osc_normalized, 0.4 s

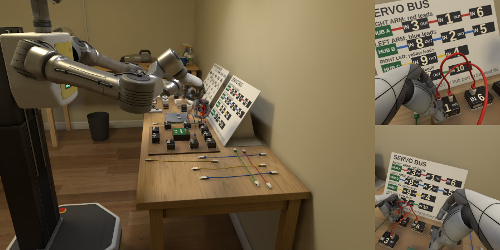R 661 7 975, 1 40 -92, 100 -7 -2, 13, tips 16 30 122, 18 71 123, 7 47 80, -11 43 72. L 738 178 818, 2 -41 -91, -100 -9 1, 0, tips 18 -39 122, 19 -63 123, 7 -48 68, -11 -47 60. Base. Camera 488 -1171 1285, 12 93 -35, 99 -12 1

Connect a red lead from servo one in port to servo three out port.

[-0.003, 0.000, 0.002, 0.000, 0.000, 0.000, 0.75, 0.000, 0.000, 0.000, 0.000, 0.000, 0.000, 0.000, 0.000, 0.000, 0.000, 0.000, 0.000, -0.003, -0.003, -0.063, 0.000, 0.000, 0.000, 1.00, 0.000, 0.000, 0.000, 0.000, 0.000, 0.000, 0.000, 0.000, 0.000, 0.000, 0.000, 0.000, 0.000, 0.000, 0.000]
